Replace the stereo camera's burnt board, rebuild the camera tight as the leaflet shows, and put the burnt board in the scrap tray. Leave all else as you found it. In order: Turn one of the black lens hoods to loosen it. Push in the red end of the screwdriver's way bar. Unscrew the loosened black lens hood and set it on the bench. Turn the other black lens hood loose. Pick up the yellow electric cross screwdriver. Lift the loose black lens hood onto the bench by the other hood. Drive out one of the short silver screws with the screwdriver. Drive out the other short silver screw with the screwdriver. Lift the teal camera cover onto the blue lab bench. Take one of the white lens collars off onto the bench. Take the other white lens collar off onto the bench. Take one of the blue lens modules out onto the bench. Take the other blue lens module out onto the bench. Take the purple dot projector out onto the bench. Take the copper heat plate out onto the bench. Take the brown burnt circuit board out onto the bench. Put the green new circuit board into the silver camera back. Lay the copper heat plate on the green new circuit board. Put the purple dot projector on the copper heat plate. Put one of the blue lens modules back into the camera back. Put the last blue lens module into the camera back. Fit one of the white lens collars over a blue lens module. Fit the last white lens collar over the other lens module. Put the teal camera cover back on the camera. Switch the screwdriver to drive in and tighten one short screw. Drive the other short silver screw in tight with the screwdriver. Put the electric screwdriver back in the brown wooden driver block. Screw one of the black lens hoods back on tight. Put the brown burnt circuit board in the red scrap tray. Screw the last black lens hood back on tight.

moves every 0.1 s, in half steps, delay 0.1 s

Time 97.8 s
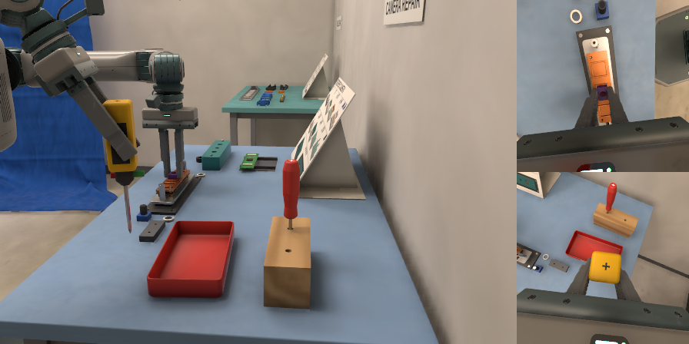C517 R452546424551585509517500401042e351518374 L447589527500600500401500511021e420524607

L478462504
L454476507
L425510510
L402544510500498500500
L398570511e497542525
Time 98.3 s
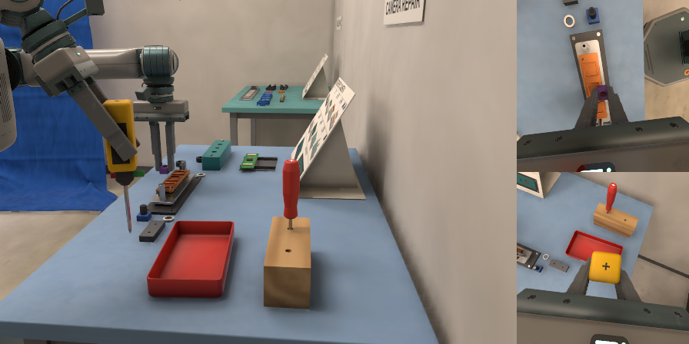C517 R452546424551585509517500401042e351518374 L437587527501600500401501510021e420523611

L412578510
L442566507
L468548504
L488526502
hold
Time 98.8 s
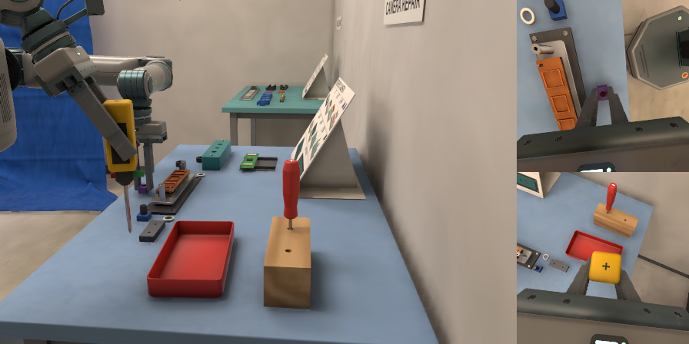C517 R452546424551585509517500401042e351518374 L426598528500600500400500510021e419530613

hold
hold
hold
L498498500500500500519
hold
hold
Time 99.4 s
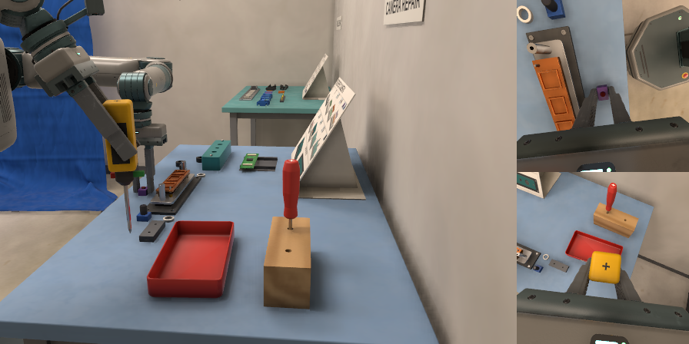C517 R452546424551585509517500401042e351518374 L426600528500600500400500510040e419531613

hold
L496486503
L496464503
L506436501
L522414500
L554418496
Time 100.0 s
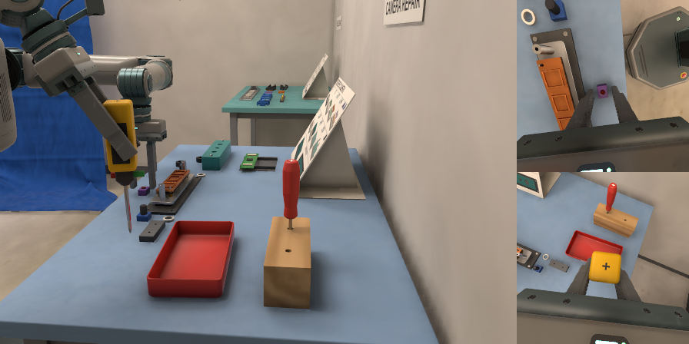C517 R452546424551585509517500401042e351518374 L426595528500600500400500510040e419529613

L590444491
L604470490500500500516
L596488492
L566496496
L536498499
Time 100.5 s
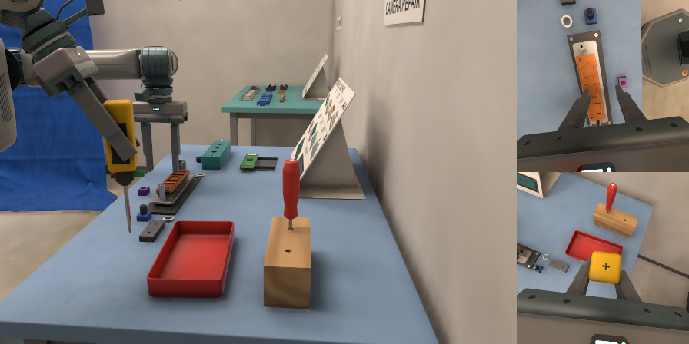C517 R452546424551585509517500401042e351518374 L442585527499600500400499510056e420522609

hold
hold
hold
hold
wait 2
L496514503
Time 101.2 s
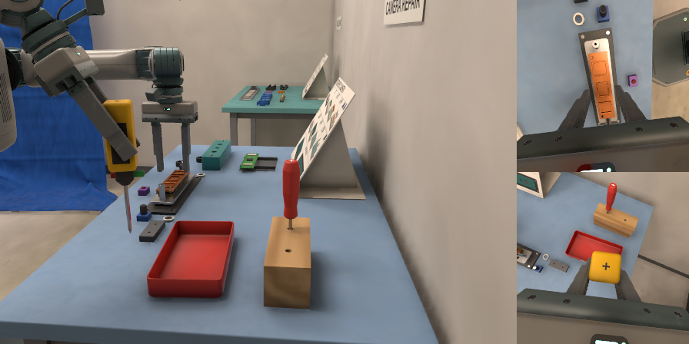C517 R452546424551585509517500401042e351518374 L447585526500600500400500510056e420522607

L496528503e500514500
L496536503e500518500
L498532502
L498520502
hold
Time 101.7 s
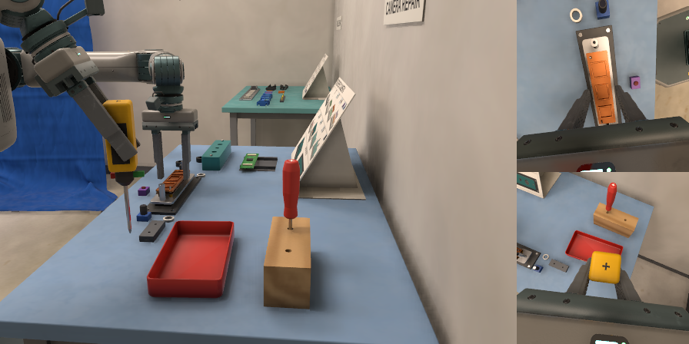C517 R452546424551585509517500401042e351518374 L447590527500600500400500510056e420525607

hold
hold
L498498502500500498460
L498498502500500498460
L496498503500500500460
L496498503500500500490
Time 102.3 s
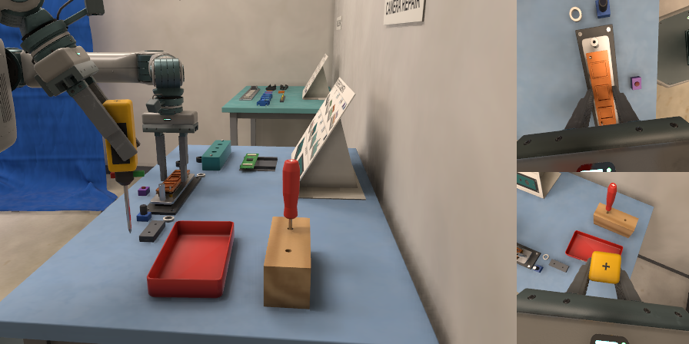C517 R452546424551585509517500401042e351518374 L447591527500600500400500510042e420525608

L496498503500500500490
L498498500500500500490
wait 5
L498478502
L496460503
L495438507
L487432517
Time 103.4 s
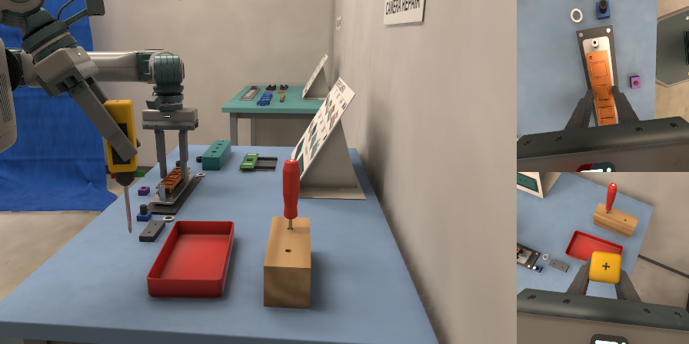C517 R452546424551585509517500401042e351518374 L447588527500600500400500510042e420524607

R496494503500500500500 L471444542
L456468569
L439498595e481502603
L429524611e475516615
L427554611e471534613
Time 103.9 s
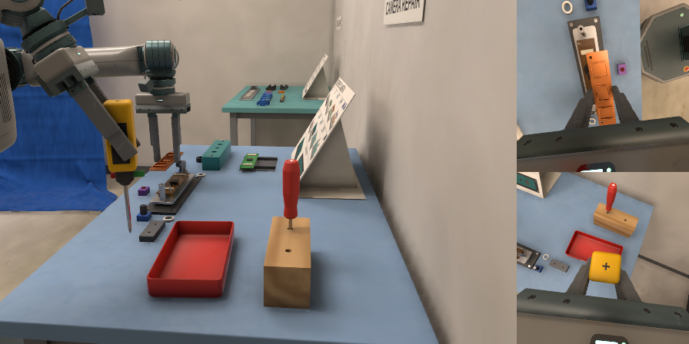C517 R452546424551586509517500401042e351518374 L440581537501600500400501510042e419520617

R496496501e504502501 L432576604e467550606
Re502498500 L443586586e472556587
L456582567
L471564542
L484544521
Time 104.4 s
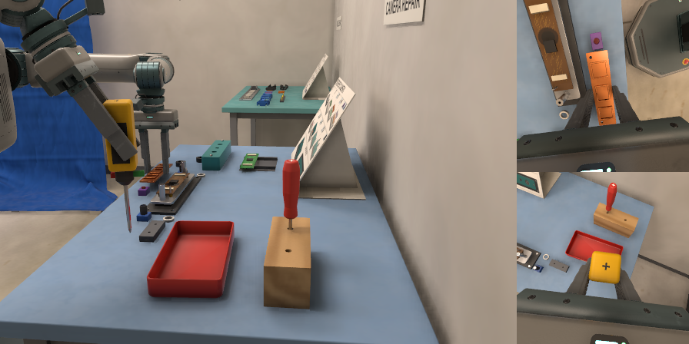C517 R452546424551586509517500401042e351518374 L429596556500600500400500510042e413528638

L491524508
hold
hold
hold
L498498502500500500514
hold
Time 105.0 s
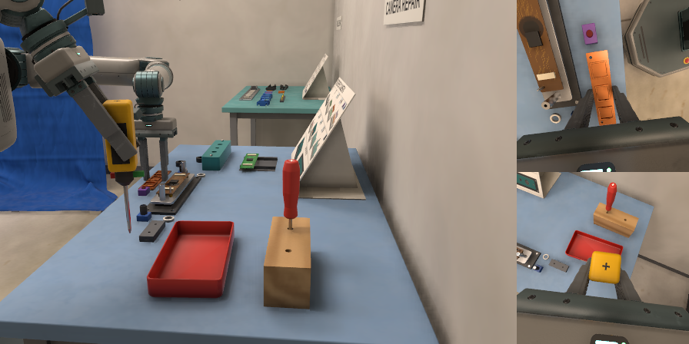C517 R452546424551586509517500401042e351518374 L428601557500600500400500510042e411532640

hold
hold
L498496502
L498482500
L498464500
L504436491
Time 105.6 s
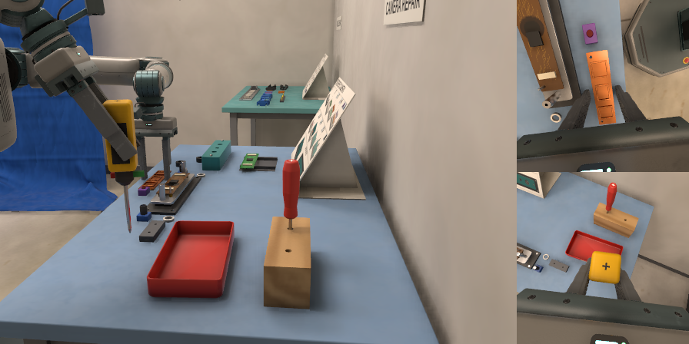C517 R452546424551586509517500401042e351518374 L428600557500600500400500510056e411532640

L510416480
L528420454
L543440427500500500478
L557468406
L565486394e533488386
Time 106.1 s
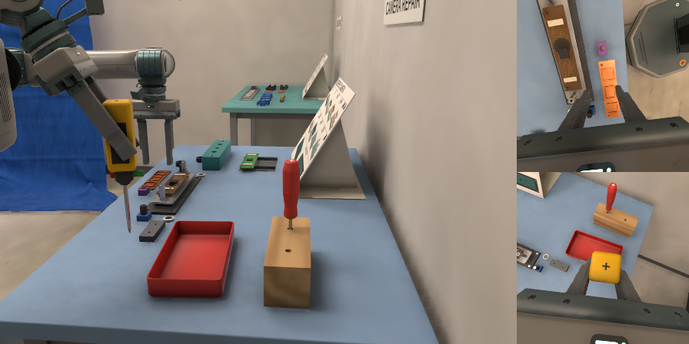C517 R452546424551586509517500401042e351518374 L433586549500600500400500510056e414524634

L565498392e529496383
L560502399e522498390
L548506420e515500408
L534506443
L520504468
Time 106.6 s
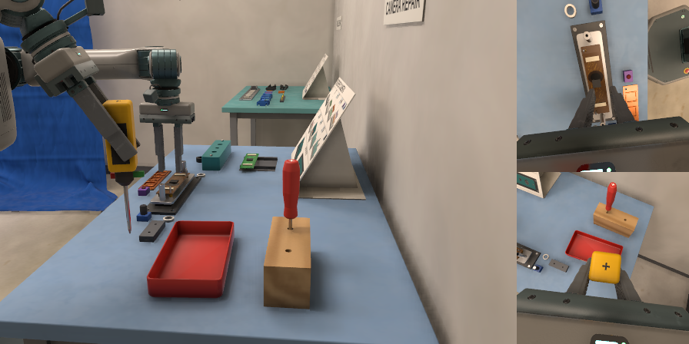C517 R452546424551586509517500401042e351517374 L445586529499600501400499510034e420523612

hold
hold
hold
hold
L496512503
L496524503
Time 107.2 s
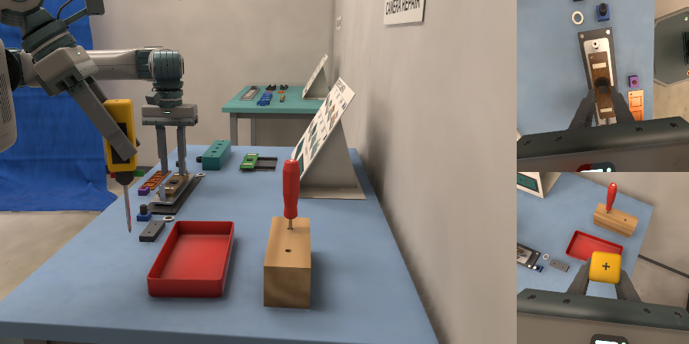C517 R452546424551586509517500401042e351518374 L447587526500600500400500510034e420523607

L496530503
L496526503
L498518502
L498508502
hold
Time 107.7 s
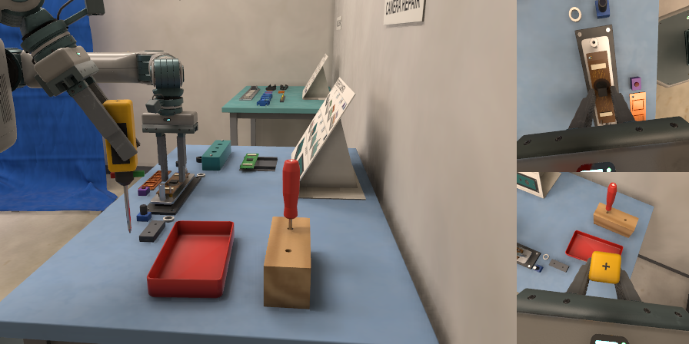C517 R452546424551586509517500401042e351518374 L447592526500600500400500510034e420526607

hold
L498498502500500498466
hold
hold
hold
hold
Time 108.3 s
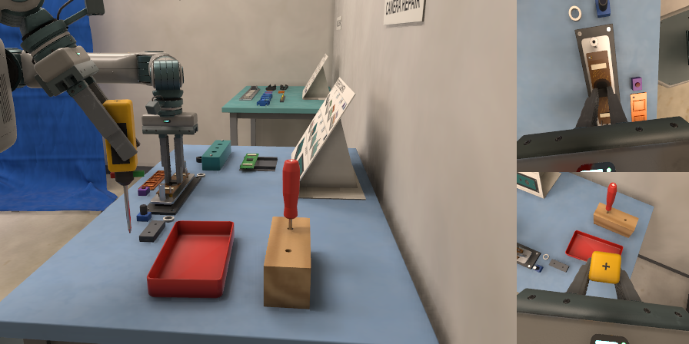C517 R452546424551586509517500401042e351518374 L447592526500600500400500510019e420526607

hold
L496478503
L496460501
L493442497
L486438488
L465452468
L444472443
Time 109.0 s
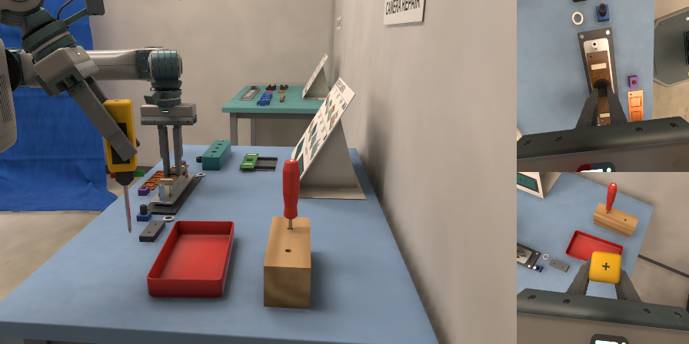C517 R452546424551586509517500401042e351518374 L446585526501600500400501510019e420522607

L424496421
L411516407e503510418
L409542405498500502500e501524418
L412566411
L427580428
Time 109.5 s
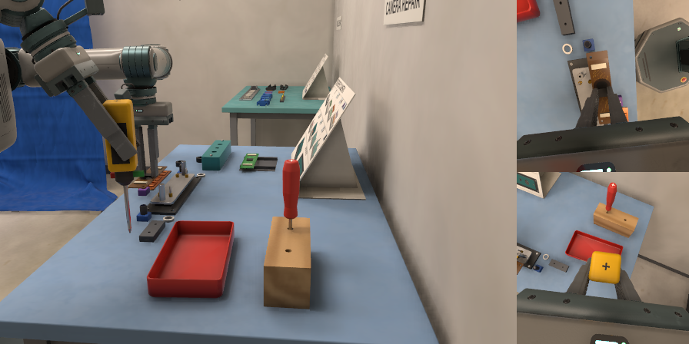C517 R452546424551586509517500401042e351518374 L433585511501600501400500510019e421521595

L445580445
L465564468
L481544483
L491524496
hold
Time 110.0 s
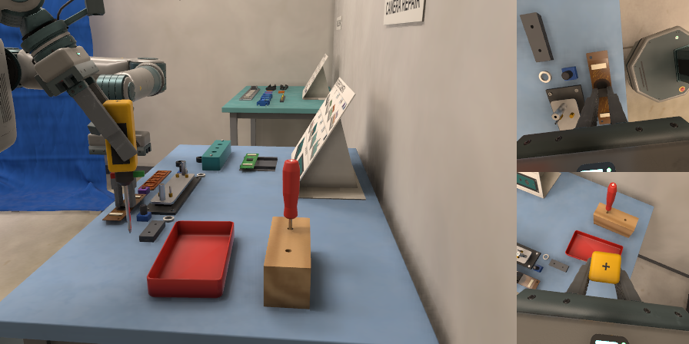C517 R452546424551586509517500401042e351518374 L422599500500600500400500510019e420530585

hold
hold
L498498502500500500515
hold
hold
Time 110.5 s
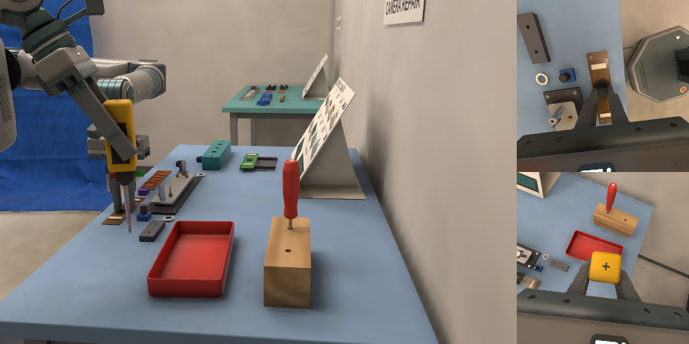C517 R452546424551586509517500401042e351518374 L422601500500600500400500510034e420531585

hold
L498494500
L498480500
L501460504
L509430517
L523410536500500500522
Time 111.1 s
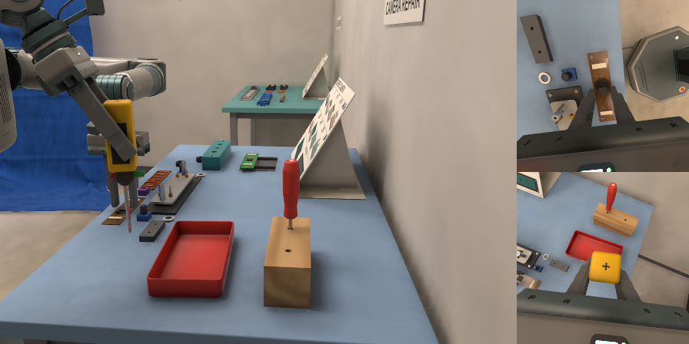C517 R452546424551586509517500401042e351518374 L422597500500600500400500510034e420530585

L543414565
L560434588e503458579
L573460606
L580480613
L583492617
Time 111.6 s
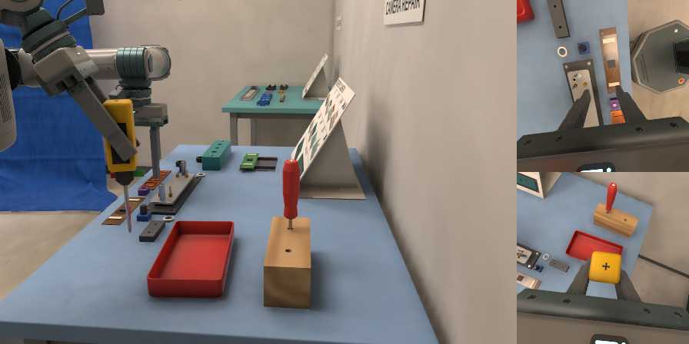C517 R452546424551586509517500401042e351518374 L433584514500600500400500510056e421521597

L583498617
L581498617
L581498617
L581498617500500498500
L584498619e486496566
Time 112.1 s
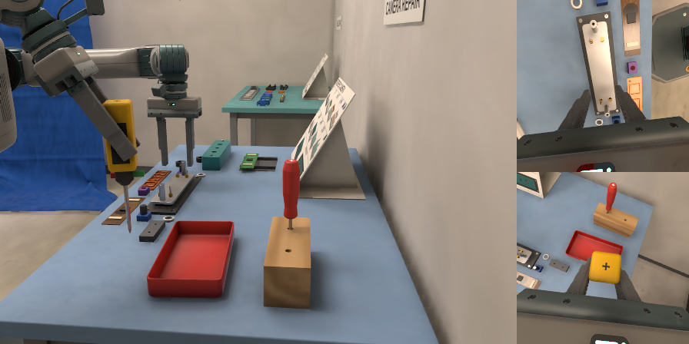C517 R452546424551586509517500401042e351518374 L450583537499600500400499510056e419522615

L584498619
L584496619
L581496617
L581498617
L581500617
